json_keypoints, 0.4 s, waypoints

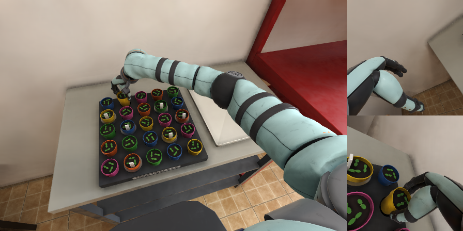R 617 18 77, 0 0 -100, 73 68 0, 43, tips 13 10 105, 18 66 105, 4 65 105. L 429 350 263, 0 0 -100, -97 -26 0, 68, tips 13 1 105, 18 -80 106, 3 -80 106. Base. Head -18 48. Camera 107 -22 556, 58 -21 -79, -31 -95 2
{"right": {"points": [616.9, 18.3, 196.7, 593.5, -2.9, 76.8, 639.6, 39.7, 76.7], "thumb": [12.6, 10.3, 104.6], "index": [18.1, 66.1, 105.3], "middle": [3.6, 65.1, 105.2]}, "left": {"points": [428.4, 350.5, 382.5, 385.9, 338.8, 262.5, 471.2, 361.7, 262.6], "thumb": [12.8, 1.0, 104.6], "index": [17.6, -80.0, 105.7], "middle": [3.3, -79.9, 105.7]}, "base": [0.0, 0.0, 0.000], "head": [-0.312, 0.837]}

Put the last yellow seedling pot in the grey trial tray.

{"right": {"points": [615.9, 18.7, 178.9, 598.1, 2.4, 58.9, 633.5, 35.1, 58.9], "thumb": [13.7, 27.6, 102.4], "index": [17.5, 54.1, 103.4], "middle": [3.7, 59.2, 104.1]}, "left": {"points": [428.4, 350.6, 382.4, 385.6, 339.0, 262.4, 471.4, 362.0, 262.5], "index": [17.5, -80.2, 105.6], "middle": [3.4, -80.1, 105.7]}, "base": [0.1, 0.2, 0.000]}
